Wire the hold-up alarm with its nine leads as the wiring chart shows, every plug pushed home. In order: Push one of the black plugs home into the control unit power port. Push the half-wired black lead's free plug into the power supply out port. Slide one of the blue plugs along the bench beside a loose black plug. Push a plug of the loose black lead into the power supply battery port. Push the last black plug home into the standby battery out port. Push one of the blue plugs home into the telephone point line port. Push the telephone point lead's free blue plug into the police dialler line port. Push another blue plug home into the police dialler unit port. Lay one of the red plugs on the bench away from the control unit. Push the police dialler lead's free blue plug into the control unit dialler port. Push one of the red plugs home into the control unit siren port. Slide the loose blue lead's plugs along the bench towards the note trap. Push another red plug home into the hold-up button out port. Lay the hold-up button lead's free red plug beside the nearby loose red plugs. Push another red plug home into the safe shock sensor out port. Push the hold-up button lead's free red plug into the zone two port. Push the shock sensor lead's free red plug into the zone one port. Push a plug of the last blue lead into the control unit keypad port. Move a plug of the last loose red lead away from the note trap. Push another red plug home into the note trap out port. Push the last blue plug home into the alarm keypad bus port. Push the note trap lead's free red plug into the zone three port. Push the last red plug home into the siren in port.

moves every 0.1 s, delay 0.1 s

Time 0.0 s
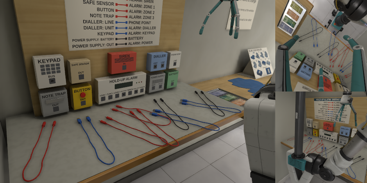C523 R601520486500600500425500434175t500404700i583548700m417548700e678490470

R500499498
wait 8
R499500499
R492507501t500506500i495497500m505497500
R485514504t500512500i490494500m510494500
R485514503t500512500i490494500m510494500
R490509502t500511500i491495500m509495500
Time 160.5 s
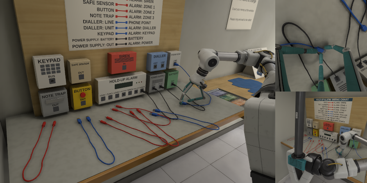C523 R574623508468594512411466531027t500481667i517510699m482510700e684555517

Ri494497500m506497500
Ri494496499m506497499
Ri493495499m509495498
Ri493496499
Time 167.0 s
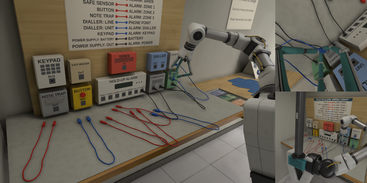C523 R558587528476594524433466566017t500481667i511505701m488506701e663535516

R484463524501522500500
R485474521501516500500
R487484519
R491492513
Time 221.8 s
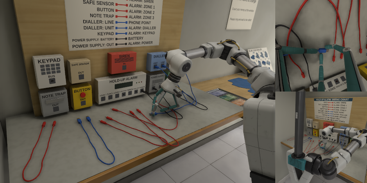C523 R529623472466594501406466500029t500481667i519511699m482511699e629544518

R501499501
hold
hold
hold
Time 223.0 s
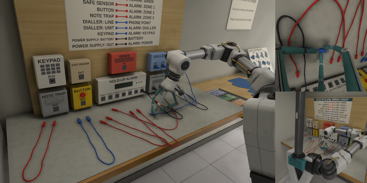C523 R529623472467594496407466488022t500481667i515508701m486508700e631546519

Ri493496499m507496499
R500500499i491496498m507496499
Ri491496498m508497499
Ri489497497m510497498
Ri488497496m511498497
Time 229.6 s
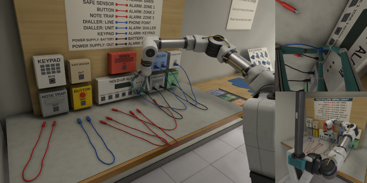C523 R506613517485595528455468584020t500481667i514507700m487505700e606537506

Rm495503500
Ri500501499m498503500
Ri499501500m499503500
hold
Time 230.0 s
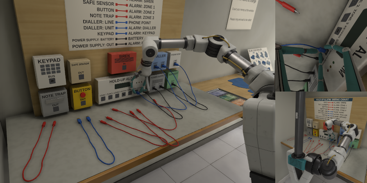C523 R506613517485595528455468584027t500481667i517510700m482509700e606537506

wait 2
R505500492501495501500
R509502486502490501500
R509501486502490501500
R506500490
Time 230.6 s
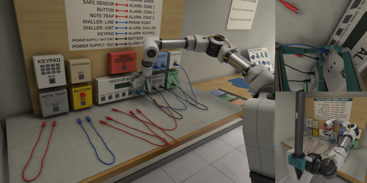C523 R508613514483594528451467580027t500481667i517510700m482510700e609536507

hold
hold
hold
Ri493496500m507496500
Ri490494498m510495498
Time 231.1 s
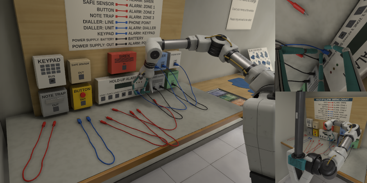C523 R509613513482594528448466578026t500481667i517510700m482509700e610536508

Ri489494497m511494497
Ri488494496m512494496
Ri488495496m512495496
Ri487495495m513496496
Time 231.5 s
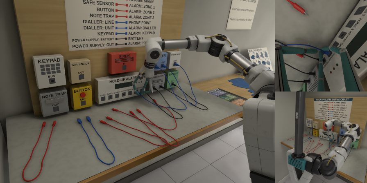C523 R509613513482594528448466578011t500481667i508503698m492503698e610536508

Ri486496495m514497495
Ri485497494m515498494
Ri485498494m516500494
Ri484499494m516501494
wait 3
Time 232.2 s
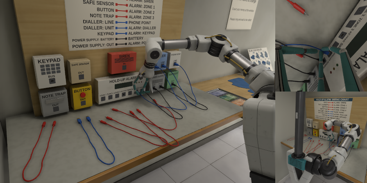C523 R509613513482594528448466578010t500481667i507504698m493503698e610536508

R499498501
R498497504
R496497508
R494497511
R492497513i492499499m513503496
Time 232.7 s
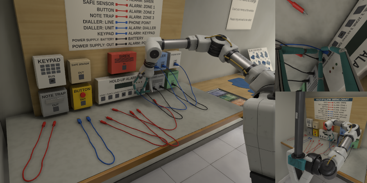C523 R508613514482594528448467578009t500481667i507500697m493499696e609536508

R491497514i495502500m512506497
R490497514i496506501m510510499
R490498513i496510501m506513501
R490499512i491507499m511511499
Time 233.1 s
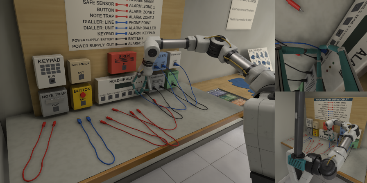C523 R506612517483595527447468579016t500481667i509491696m494490694e608537507

R492500512m507508500
R494500512
hold
R497498507
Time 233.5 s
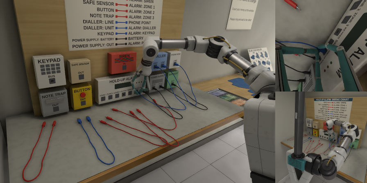C523 R505613518483595527447468579021t500481667i508487695m494486693e607538507

R496497506
hold
R496499504
R501499499
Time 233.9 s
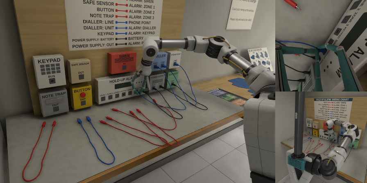C523 R505612518483595527447468578021t500481667i508486695m493486693e607538507

R507500492
R511501488
R511501486
R509501488i490503498m509502498e505496501
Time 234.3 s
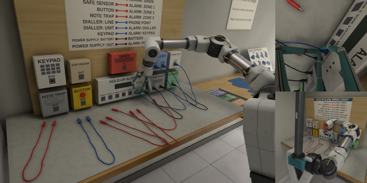C523 R508613516482594528448466578010t500481667i508498698m494498696e609537508

R506500491i490498497m508497497
Ri491498497m508497497
Ri491499497m508500497
Ri495506499m505506499
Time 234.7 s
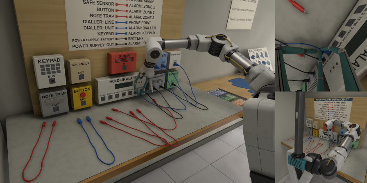C523 R509613514482594529448466578007t500481667i506502698m496500696e610535508

Ri495506499
Ri494505499m505506499
Rm506505499
Ri506502499m495502499
Rm494502499
